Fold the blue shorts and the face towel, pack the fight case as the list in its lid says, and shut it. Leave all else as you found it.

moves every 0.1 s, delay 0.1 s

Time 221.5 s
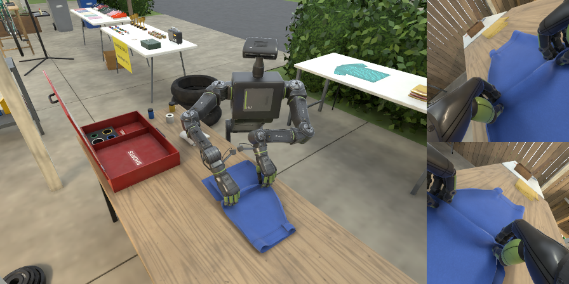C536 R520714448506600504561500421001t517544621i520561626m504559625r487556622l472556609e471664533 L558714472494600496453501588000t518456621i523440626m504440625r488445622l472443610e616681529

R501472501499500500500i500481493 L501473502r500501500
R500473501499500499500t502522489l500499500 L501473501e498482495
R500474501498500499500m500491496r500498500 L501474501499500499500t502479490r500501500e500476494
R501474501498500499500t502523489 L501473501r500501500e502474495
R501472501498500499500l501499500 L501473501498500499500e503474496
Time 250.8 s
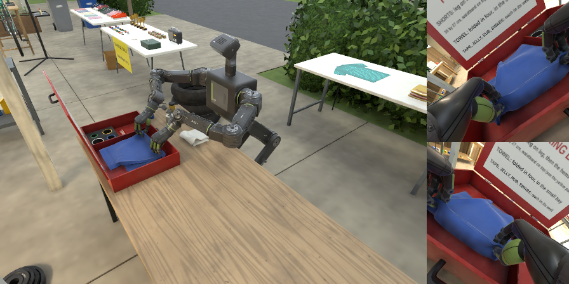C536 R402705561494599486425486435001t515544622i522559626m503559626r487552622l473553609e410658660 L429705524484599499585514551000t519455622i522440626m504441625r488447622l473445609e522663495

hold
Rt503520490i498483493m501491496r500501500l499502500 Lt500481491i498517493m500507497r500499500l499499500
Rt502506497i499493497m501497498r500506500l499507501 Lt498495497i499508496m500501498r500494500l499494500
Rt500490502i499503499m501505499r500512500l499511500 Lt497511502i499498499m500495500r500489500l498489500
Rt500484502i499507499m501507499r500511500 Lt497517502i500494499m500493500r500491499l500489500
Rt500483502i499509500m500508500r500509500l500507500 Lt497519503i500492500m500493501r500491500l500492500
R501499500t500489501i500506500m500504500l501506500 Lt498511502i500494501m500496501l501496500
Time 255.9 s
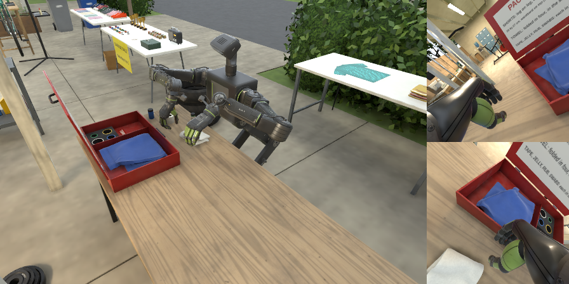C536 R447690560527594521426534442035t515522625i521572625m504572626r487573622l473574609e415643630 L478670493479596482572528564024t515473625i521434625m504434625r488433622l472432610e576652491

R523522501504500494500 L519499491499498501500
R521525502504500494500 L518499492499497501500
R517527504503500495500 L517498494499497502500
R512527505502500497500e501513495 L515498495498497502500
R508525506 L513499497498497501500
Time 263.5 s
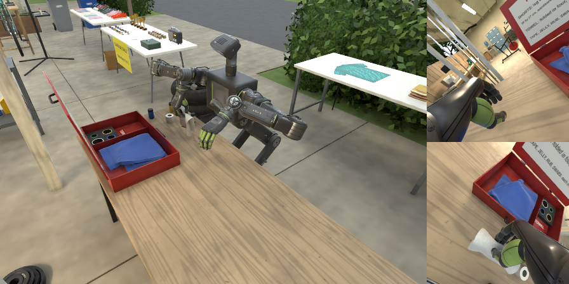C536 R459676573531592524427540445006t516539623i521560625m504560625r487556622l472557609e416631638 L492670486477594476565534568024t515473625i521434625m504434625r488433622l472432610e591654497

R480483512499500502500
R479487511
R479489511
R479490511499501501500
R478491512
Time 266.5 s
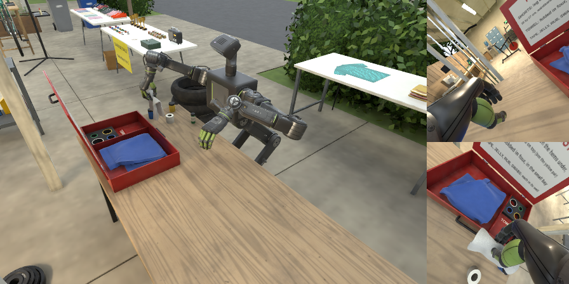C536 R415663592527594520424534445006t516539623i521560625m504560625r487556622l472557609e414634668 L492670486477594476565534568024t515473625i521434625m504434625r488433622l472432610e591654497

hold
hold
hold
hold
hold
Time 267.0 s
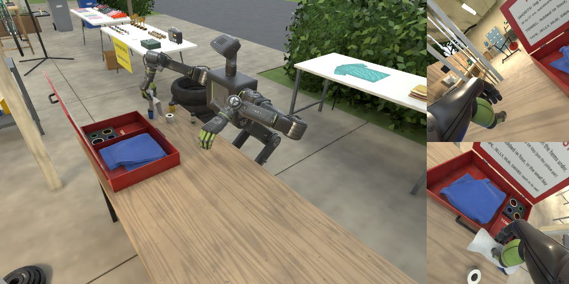C536 R415663592527594520424534445006t516539623i521560625m504560625r487556622l472557609e414634668 L492670486477594476565534568024t515473625i521434625m504434625r488433622l472432610e591654497

hold
hold
hold
hold
hold
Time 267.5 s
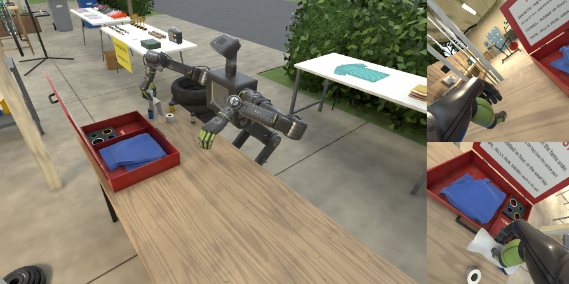C536 R415663592527594520424534445006t516539623i521560625m504560625r487556622l472557609e414634668 L492670486477594476565534568024t515473625i521434625m504434625r488433622l472432610e591654497

hold
hold
R497499502
R494498504499501499500
R489498506
R485497507499501498500
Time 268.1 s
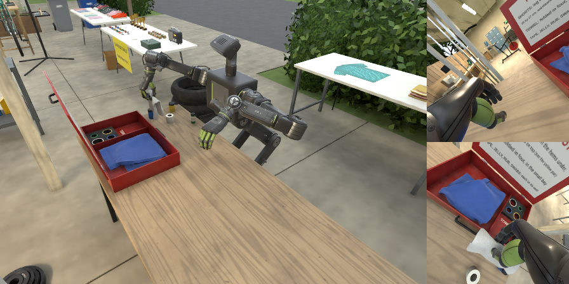C536 R413662593528594520424534445006t516539623i521560625m504560625r487556622l472557609e414635670 L492670486477594476565534568024t515473625i521434625m504434625r488433622l472432610e591654497

R480497507498501498500
R478497507498501498500
R477498507498501498500e501501506
R477498506498501498500
R478498505498501499500
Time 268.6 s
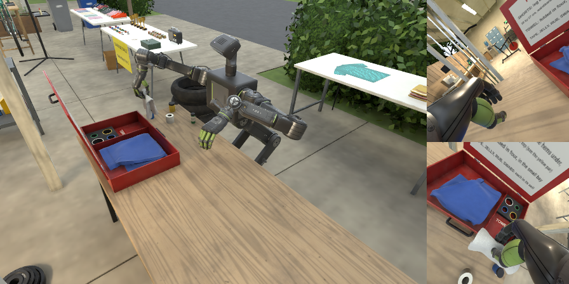C536 R401662596532593516424536445006t516539623i521560625m504560625r487556622l472557609e415636672 L492670486477594476565534568024t515473625i521434625m504434625r488433622l472432610e591654497

R478499503498501499500
R479499502497501498500
R479500500497501498500
R477503499498501498500
R476507497498501497500
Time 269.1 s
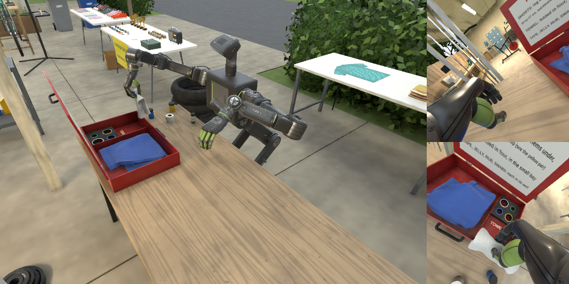C536 R389662596536593511425536445006t516539623i521560625m504560625r487556622l472557609e414638670 L492670486477594476565534568024t515473625i521434625m504434625r488433622l472432610e591654497

R479510496497502497500
R484512497498502498500
R492515500499501498500
R499519501500500498500
R502521502501500499500m500496499
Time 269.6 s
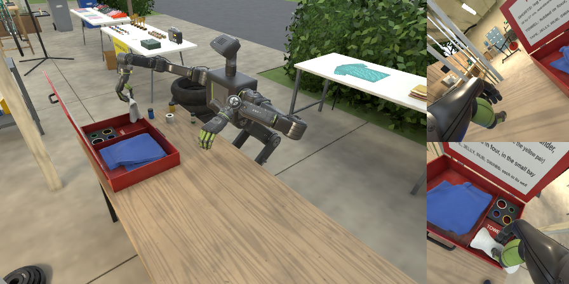C536 R381669595541591508425539446006t516539623i521560625m504560625r487556622l472557609e412642668 L492670486477594476565534568024t515473625i521434625m504434625r488433622l472432610e591654497

R503523503501500499500e500506507
R505522504501500498500e500506507
R507520505502500497500
R509516506502500497500
R509512507501500498500
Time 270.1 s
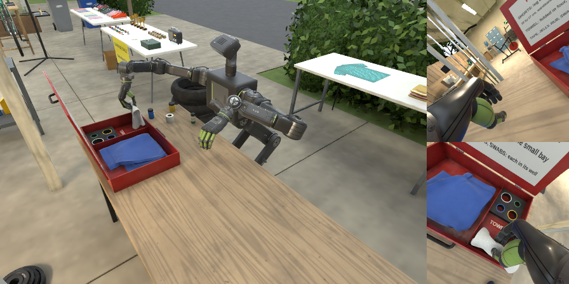C536 R383681596545589511427543447006t516539623i521560625m504560625r487555622l472557609e412646671 L492670486477594476565534568024t515473625i521434625m504434625r488433622l472432610e591654497

R508509506501500499500r500499500l500499500
R505505504501500499500
R503502502 L501499501
hold
hold
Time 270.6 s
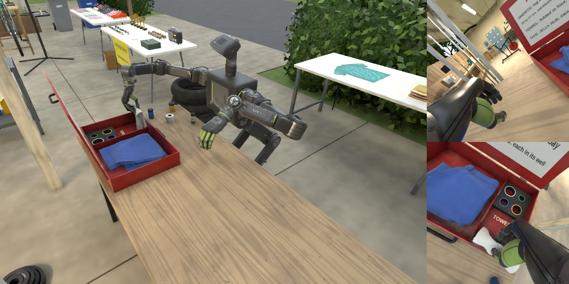C536 R386685598547588512428546448006t516538623i521560625m504559625r487555622l472556609e412648673 L492670486477594476565534568024t515473625i521434625m504434625r488433622l472432610e591654497

hold
hold
hold
hold
hold
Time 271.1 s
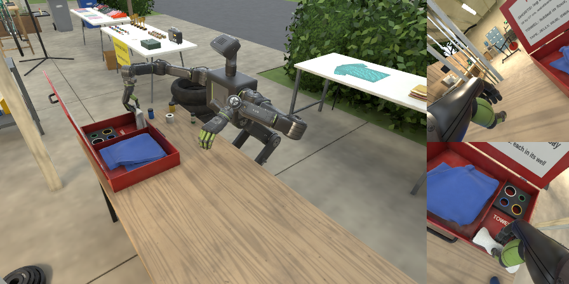C536 R386685598547588512428546448006t516538623i521560625m504559625r487555622l472556609e412648673 L492670486477594476565534568024t515473625i521434625m504434625r488433622l472432610e591654497

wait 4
R500500500
R499502500
R498505498501500500500
R497507497
R495508496502499500500
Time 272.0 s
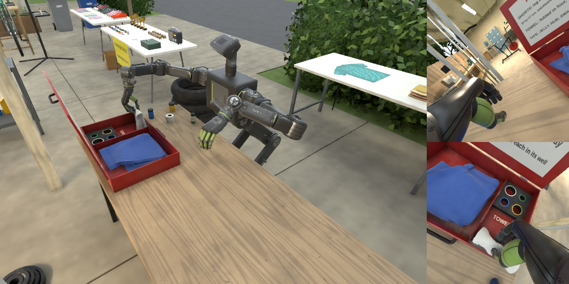C536 R385687597547587513428546448006t516538623i521560625m504559625r487555622l472556609e412648672 L492670486477594476565534568024t515473625i521434625m504434625r488433622l472432610e591654497

R494508495
R494508494502499500500
R493508494502499500500
R492508494
R492508494501499501500
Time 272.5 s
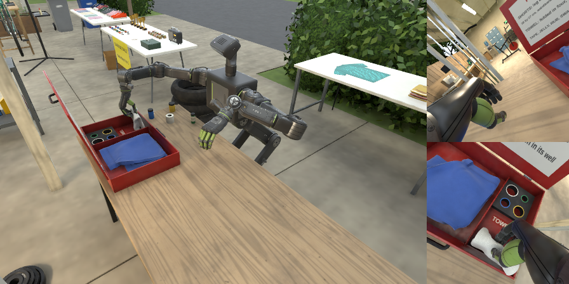C536 R381692594547587517429548448006t516538623i521560625m504559625r487555622l472556609e411650665 L492670486477594476565534568024t515473625i521434625m504434625r488433622l472432610e591654497

R492508494502499501500
R492507494
R492508494501499501500
R492508494501499501500
R492508494501499501500
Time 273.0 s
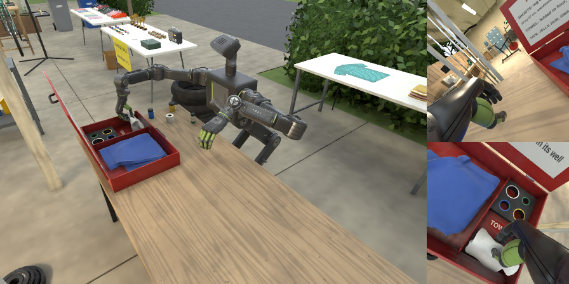C536 R377696590545587520429549448006t516538623i521560625m504559625r487555622l472556609e410651660 L492670486477594476565534568024t515473625i521434625m504434625r488433622l472432610e591654497

R492507495501499502500
R493507495502499502500
R493508495
R492509495501500501500
R492509495500499502500
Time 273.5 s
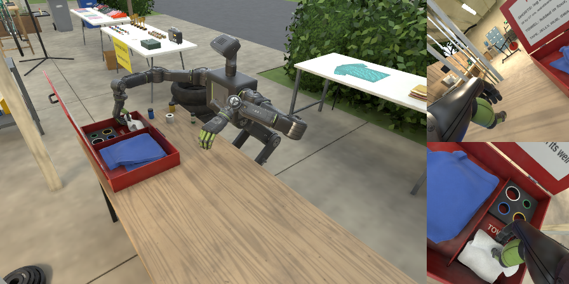C536 R372702587543587523429549449006t516538623i521560625m504559625r487555622l472556609e410653652 L492670486477594476565534568024t515473625i521434625m504434625r488433622l472432610e591654497

R493508495500499503500
R493508495
R494507496500500502500
R495506496500499502500
R497504498
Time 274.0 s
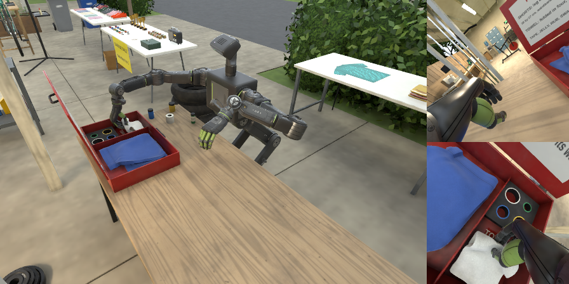C536 R368706584539589524428546448006t516538623i521560625m504559625r487555622l472556609e411655647 L492670486477594476565534568024t515473625i521434625m504434625r488433622l472432610e591654497

R498503499500500501500
hold
hold
hold
hold
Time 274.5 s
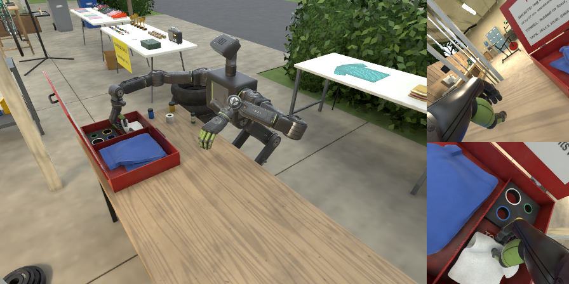C536 R367707583539589524428546448006t516538623i521560625m504560625r487555622l472556609e411655646 L492670486477594476565534568024t515473625i521434625m504434625r488433622l472432610e591654497

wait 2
R498498499499500501500
R495498497498499503500
R495498496498499504500
R496498497499500503500e500497497
R497499498499500502500e500496497
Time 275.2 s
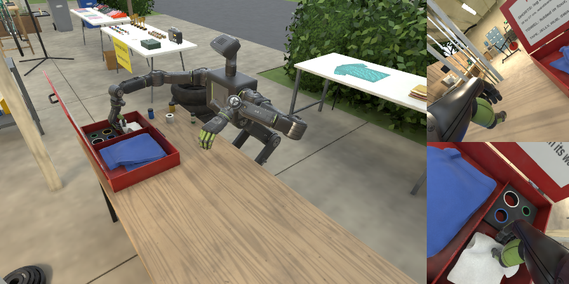C536 R365707582535591522427541446006t516539623i521560625m504560625r487555622l472556609e411655646 L492670486477594476565534568024t515473625i521434625m504434625r488433622l472432610e591654497

R499499500
hold
L500498501499500501500
hold
L501499501500500500500
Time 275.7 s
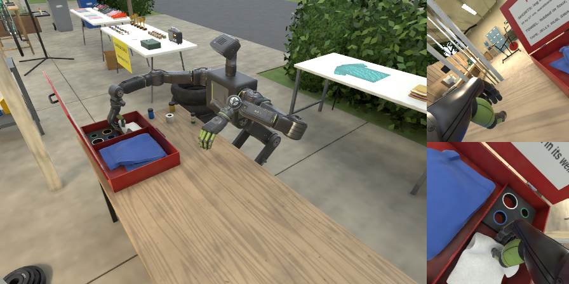C536 R365707581534591522426540446006t516539623i521560625m504560625r487555622l472556609e411654646 L492670486476594475565535568024t515473625i521434625m504434625r488433622l472432610e591654497

hold
hold
R500498501t501512496
R500497500t500506498i500495498m500499499r500503500l500504500
R499496499t499495501i500503500m500505500r500509500l499510500
Rt499487501i500509500m500509500r501511499l500511500
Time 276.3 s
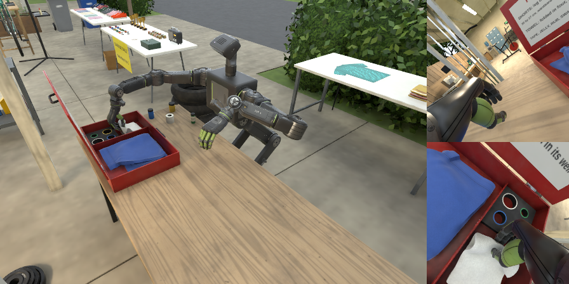C536 R364707581534591522426540446008t516538623i521561625m504561625r487558622l472560609e411654645 L492670486476594475565534568024t515473625i521434625m504434625r488433622l472432610e591654497

R499497500t499486501i500509500m500509500r501509499l500509500
R498496500t499487501i500508500r500508500l501507500
R498495499t500495500i500503500m500502500
R498496499t500499500
Ri500499500r500501500
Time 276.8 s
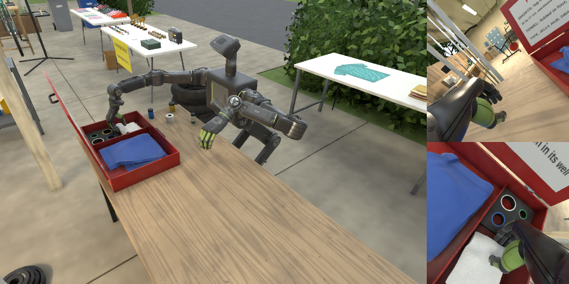C536 R363705580534591522426540446032t515523624i521570625m504570625r487570622l472571609e411653643 L492670486476594475565534568024t515473625i521434625m504434625r488433622l472432610e591654497

R500498501l500501500
hold
hold
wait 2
R499498500499500502500
R497496498498500503500
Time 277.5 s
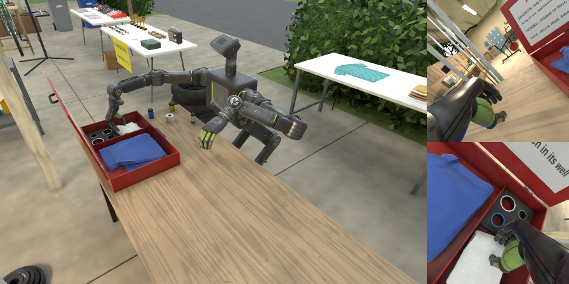C536 R363705580534592522426540446031t515524624i521570625m504570625r487570622l472572609e411653643 L492670486476594475565534568024t515473625i521434625m504434625r488433622l472432610e591654497

R495493497497499506500
R495490496496499508500
R497485499495500509500
R500481502494500509500
R501478504494500509500
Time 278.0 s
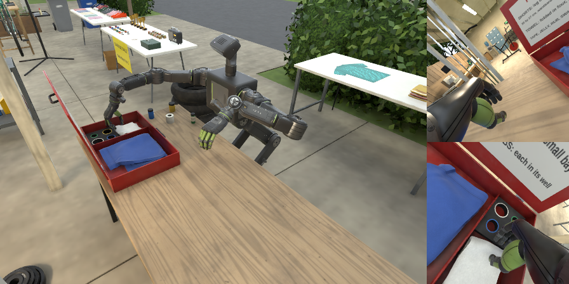C536 R360699578519597514422524443031t515524624i521570625m504570625r487570622l472572609e410651650 L492670486476594475565534568024t515473625i521434625m504434625r488433622l472432610e591654497

R502475504494500508500
R503475504494500507500 L500499501
R503477505495500506500
R504478507497500505500
R507479509497500504500e502489516
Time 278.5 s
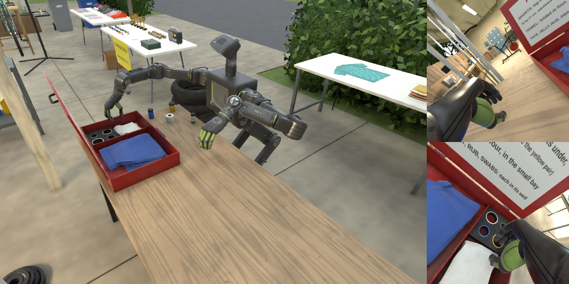C536 R361687580507600505419508441031t515524624i521570625m504570625r487570622l472572609e411648660 L492670486476594475565534568024t515473625i521434625m504434625r488433622l472432610e591654497

R509480511498500503500e503491518
R511481512498500503500e503494518
R511484512498500503500
R509487512498500502500
R507490509
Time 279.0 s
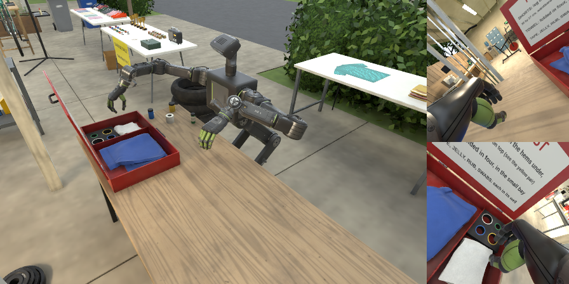C536 R366678586501600501419501441031t515524624i521570625m504570625r487570622l472572609e412645670 L492670486476594475565534568024t515473625i521434625m504434625r488433622l472432610e591654497

R506493506499500501500
hold
hold
hold
Rt500499500i500502500
Rt500492502i501510502m500506501r500495498l500499500
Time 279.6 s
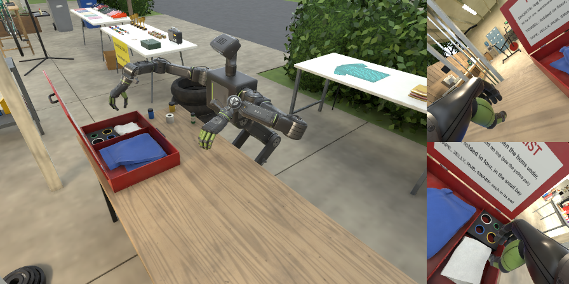C536 R367676587500600500419500441031t515524624i521570625m504570625r487570622l472572609e413644672 L492670486476594475565534568024t515473625i521434625m504434625r488433622l472432610e591654497

Rt500479502i501520502m501518502r501479485l503486495
Rt500469500i502530500m502529501r502472467l507470479
Rt500472497i502526497m502530499r503476453l507469461
Rm502521498r501491462l505483460
Ri501506498r501498480l501497472
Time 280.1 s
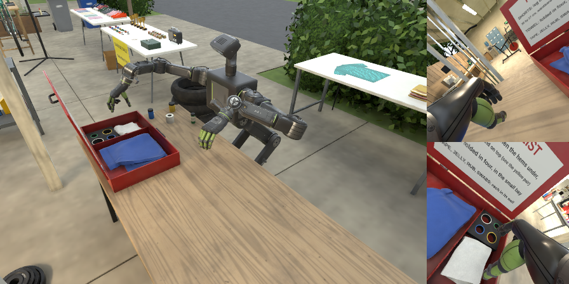C536 R367676587500600500419500441096t515491624i523602626m506603626r490539575l479538574e413644672 L492670486476594475565534568024t515473625i521434625m504434625r488433622l472432610e591654497

Rt500497499l500500489
Rr500500498l500500498
Rr500500498l500500498
Rr500500498 B499498501
Rr500500498l500500498 B495493503
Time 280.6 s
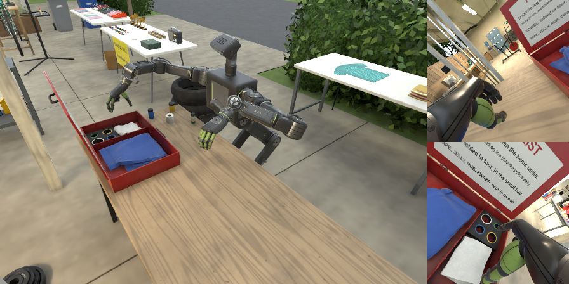C536 R367676587500600500419500441096t515488623i524604625m507607625r490540568l479539561e413644672 L492670486476594475565534568024t515473625i521434625m504434625r488433622l472432610e591654497

Rl500500498 B490486506
B485478509
B480470512
B475463514
B472457517
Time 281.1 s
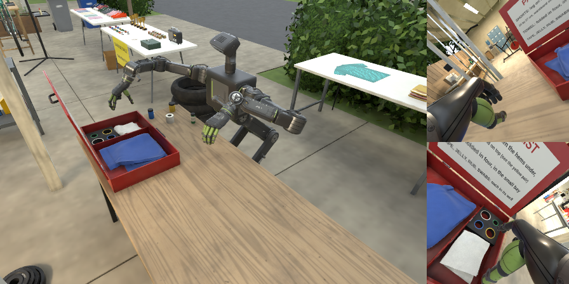C536 R368676597500600500421500438096t515488623i524604625m507607625r490540567l479539559e410644684 L496670501477594475563534570024t515473625i521434625m504434625r488433622l472432610e595654516

B469453519
B466449521
B464445522
B463443523
B462442523
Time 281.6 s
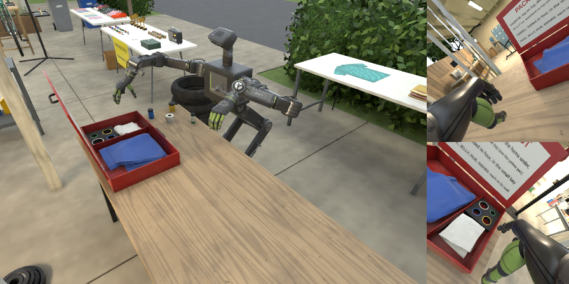C536 R368676618500600500427500432096t515488623i524604625m507607625r490540567l479539559e403644708 L504670533479594473557534575024t515473625i521434625m504434625r488433622l472432610e601654555

B462443523
B463444523
B465446522
B467449520
R500499500 B469453518
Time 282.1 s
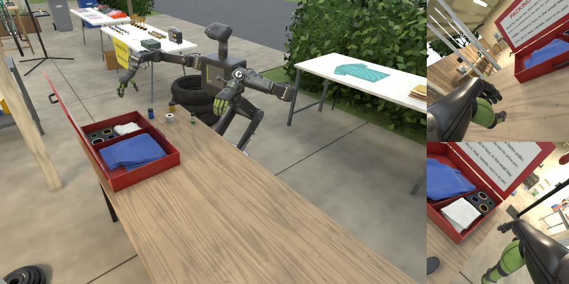C536 R366676641500600500432500426096t515488623i524604625m507607625r490540567l479539559e393644733 L508670567482594471550534579024t515473625i521434625m504434625r488433622l472432610e603654597

B472459517
B477465514
B481472511
B486479508
B491487506
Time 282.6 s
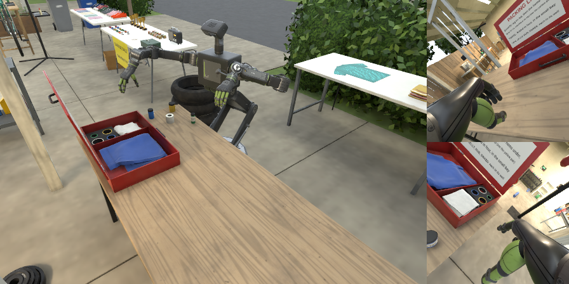C536 R364676654500600500436500423096t515488623i524604625m507607625r490540567l479539559e387644747 L509669588483594470546535582024t515473625i521434625m504434625r488433622l472432610e603654622

B496494503
B500496503
B501492508
B502485515
B502477521
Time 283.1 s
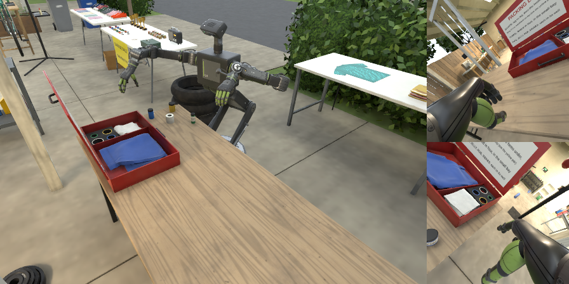C536 R363676652499600500438500421096t515488623i524604625m507607625r490540567l479539559e383644747 L511670590484594470544534583024t515473625i521434625m504434625r488433622l472432610e603654628

B503471527
B503465534
B504459539
B506454545
B507449549
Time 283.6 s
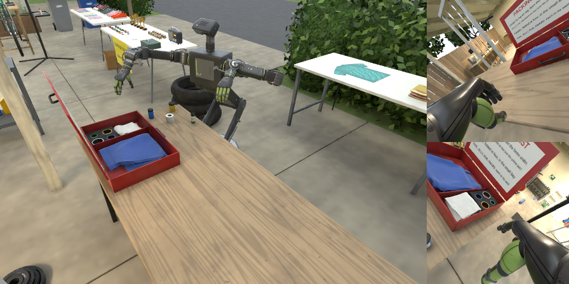C536 R357676644500600500449500414096t515488623i524604625m507607625r490540567l479539559e364644740 L511670602488594468533534588024t515473625i521434625m504434625r488433622l472432610e597654651

B507444553
B508441557
B509438561
B509434564
B509432566
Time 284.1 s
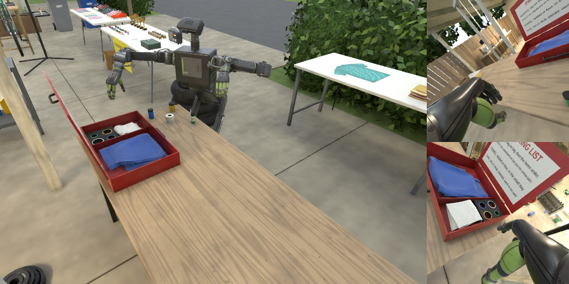C536 R349676627500600500469500405096t515488623i524604625m507607625r490540567l479539559e335644723 L509670620495594466513534593024t515473625i521434625m504434625r488433622l472432610e583654687

B509431566
B510430567
B510430568
B510430568
B510431566
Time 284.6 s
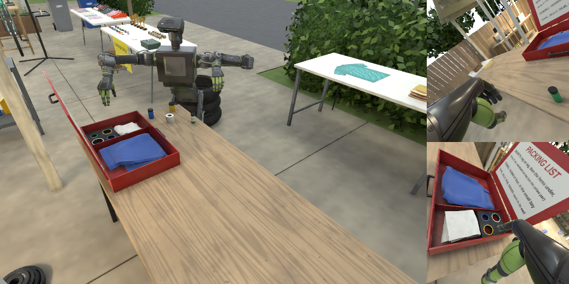C536 R345676607500600500494500400096t515488623i524604625m507607625r490540567l479539559e308644696 L502670640504594466489534593024t515473625i521434625m504434625r488433622l472432610e556654724

B510433564
B509436562
B508439559
B507442556
B507447552
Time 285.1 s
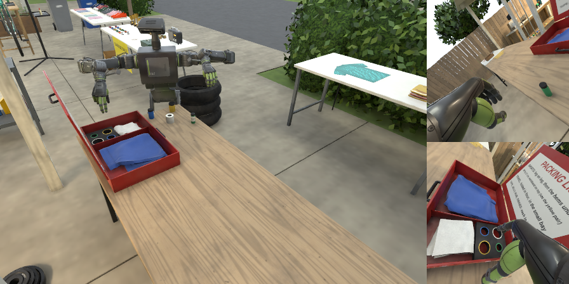C536 R345676588500600500517500402096t515488623i524604625m507607625r490540567l479539559e289644666 L491670656512594468468534588024t515473625i521434625m504434625r488433622l472432610e525654750

B506451548
B505456542
B504462537
B504468531
B503474525
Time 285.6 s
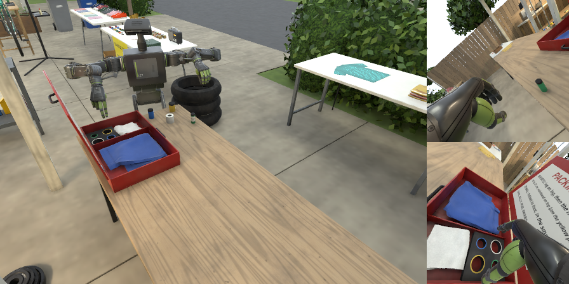C536 R349676575500600500532500405096t515488623i524604625m507607625r490540567l479539559e282644644 L482670665517594470455534582024t515473625i521434625m504434625r488433622l472432610e501654763

B502480519
B501487513
B500494506
hold
hold
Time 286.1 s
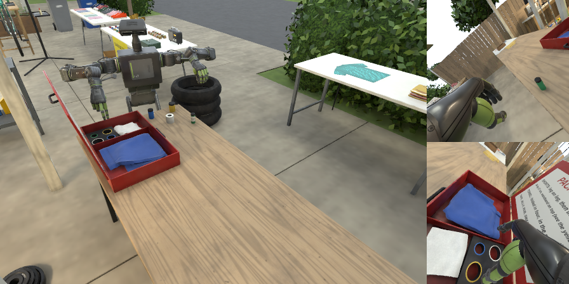C536 R350676572500600500536500407096t515488623i524604625m507607625r490540567l479539559e280644638 L479670667518594471451534580024t515473625i521434625m504434625r488433622l472432610e494654766

hold
hold
hold
hold
hold
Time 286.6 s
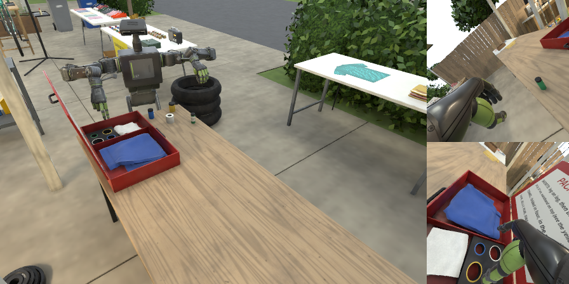C536 R350676572500600500536500407096t515488623i524604625m507607625r490540567l479539559e280644638 L480670667518594471451534580024t515473625i521434625m504434625r488433622l472432610e495654766

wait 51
R504499504500499500500t500510502i500491501m500491500
R510499507500498500500i500488501m500488500
R518499511500497500500t500509501i500489500m500488500
R525499515500496500500t500505500i500498499m500495500
R531500519500495500500t500503500i500499500m500497500
